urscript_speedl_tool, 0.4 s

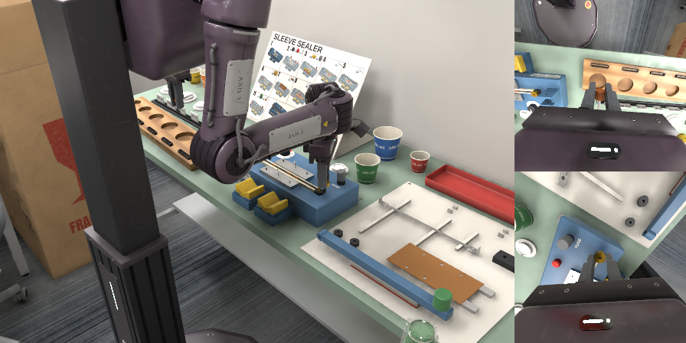R 119 677 1057, 0 100 0, -28 0 -96, 21. L -256 589 1349, 0 100 -1, -64 0 77, 17. Base. Camera 779, -3 52 85, 100 6 0

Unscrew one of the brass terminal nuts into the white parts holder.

speedl(in_tool([0.081, 0.019, 0.005, 0.01, -0.01, 0.61]), a=5) # right
rq_move(255) # right
speedl(in_tool([0.000, 0.000, 0.000, 0.00, 0.00, 0.00]), a=5) # left
rq_move(255) # left
set_base([0.000, 0.000, 0.000])
